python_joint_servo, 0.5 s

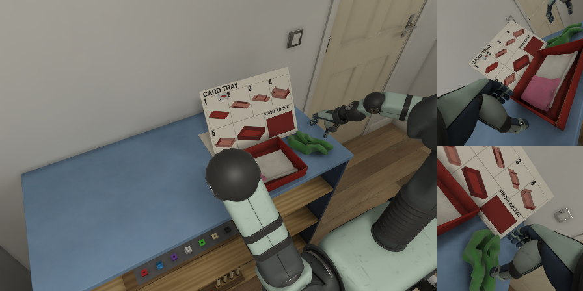R joints 135 61 44 109 47 11 -47, 546 -322 128, 10 0 -100, 100 1 10, 63, tips 12 2 105, 18 77 105, 3 77 105, -11 78 102. L joints 155 14 8 127 -10 11 -24, 485 110 153, 10 -20 -98, -90 39 -17, 52, tips 12 -6 104, 18 -72 105, 3 -72 106, -11 -72 102. Torso joints 733. Base. Camera -41 443 911, 63 -33 -71, -46 -89 0
right.servo_j([2.361, 1.056, 0.771, 1.901, 0.827, 0.197, -0.827])
right.gripper.move(0.063)
right.move_thumb(0.012, 0.002, 0.105)
right.move_index(0.018, 0.077, 0.105)
right.move_middle(0.003, 0.077, 0.105)
right.move_ring(-0.011, 0.078, 0.102)
left.servo_j([2.713, 0.249, 0.148, 2.221, -0.174, 0.185, -0.418])
left.gripper.move(0.052)
left.move_thumb(0.012, -0.006, 0.104)
left.move_index(0.018, -0.072, 0.105)
left.move_middle(0.003, -0.072, 0.106)
left.move_ring(-0.011, -0.072, 0.102)
torso.move(0.733)
base.move(0.000, 0.000, 0.000)

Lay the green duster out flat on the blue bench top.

right.servo_j([2.343, 1.061, 0.792, 1.871, 0.847, 0.189, -0.837])
right.move_thumb(0.013, 0.002, 0.105)
right.move_ring(-0.011, 0.077, 0.102)
left.servo_j([2.718, 0.249, 0.148, 2.221, -0.172, 0.180, -0.415])
left.gripper.move(0.053)
torso.move(0.731)
